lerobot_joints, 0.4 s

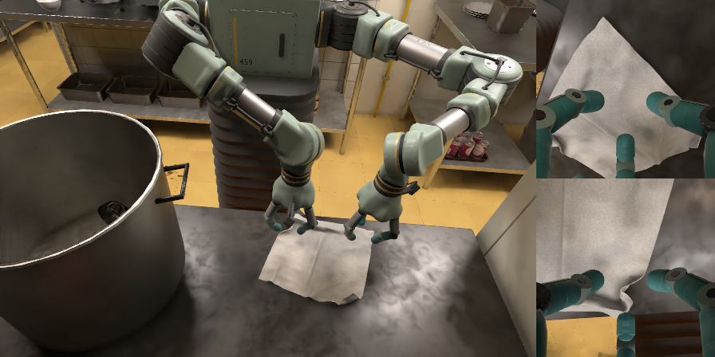R joints 104 -10 -124 80 -85 68 5, 466 108 74, -1 0 -100, -57 -82 0, 44, tips 0 -30 147, 26 15 147, -26 15 147. L joints 89 53 -100 104 -116 90 84, 480 277 81, -1 -9 -100, 50 86 -9, 44, tips 0 30 146, 26 -15 147, -26 -15 147. Torso joints 446. Camera 960 82 693, -72 -4 -70, -9 100 3
{"right_j1.pos": 103.9, "right_j2.pos": -10.3, "right_j3.pos": -124.2, "right_j4.pos": 79.6, "right_j5.pos": -85.2, "right_j6.pos": 68.1, "right_j7.pos": 4.7, "right_grip.pos": 31, "right_thumb_x.pos": 0.0, "right_thumb_y.pos": -30.2, "right_thumb_z.pos": 146.5, "right_index_x.pos": 26.1, "right_index_y.pos": 15.0, "right_index_z.pos": 146.5, "right_middle_x.pos": -26.0, "right_middle_y.pos": 15.3, "right_middle_z.pos": 146.6, "left_j1.pos": 88.8, "left_j2.pos": 53.2, "left_j3.pos": -99.9, "left_j4.pos": 104.2, "left_j5.pos": -116.5, "left_j6.pos": 90.2, "left_j7.pos": 84.0, "left_grip.pos": 31, "left_thumb_x.pos": 0.0, "left_thumb_y.pos": 29.5, "left_thumb_z.pos": 146.3, "left_index_x.pos": 26.3, "left_index_y.pos": -14.9, "left_index_z.pos": 147.0, "left_middle_x.pos": -25.8, "left_middle_y.pos": -15.0, "left_middle_z.pos": 146.6, "t1.pos": 445.9}

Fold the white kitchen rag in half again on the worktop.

{"right_j1.pos": 97.6, "right_j2.pos": -10.4, "right_j3.pos": -124.2, "right_j4.pos": 73.9, "right_j5.pos": -89.4, "right_j6.pos": 68.8, "right_j7.pos": 7.1, "right_grip.pos": 31, "right_thumb_x.pos": 0.0, "right_thumb_y.pos": -30.4, "right_thumb_z.pos": 146.8, "right_index_x.pos": 25.9, "right_index_y.pos": 14.8, "right_index_z.pos": 146.4, "right_middle_x.pos": -25.7, "right_middle_y.pos": 15.2, "right_middle_z.pos": 146.6, "left_j1.pos": 86.8, "left_j2.pos": 38.4, "left_j3.pos": -101.1, "left_j4.pos": 90.1, "left_j5.pos": -118.5, "left_j6.pos": 90.6, "left_j7.pos": 85.3, "left_grip.pos": 31, "left_thumb_x.pos": 0.0, "left_thumb_y.pos": 30.3, "left_thumb_z.pos": 146.3, "left_index_x.pos": 26.1, "left_index_y.pos": -14.6, "left_index_z.pos": 146.9, "left_middle_x.pos": -26.5, "left_middle_y.pos": -15.4, "left_middle_z.pos": 146.1, "t1.pos": 446.3}
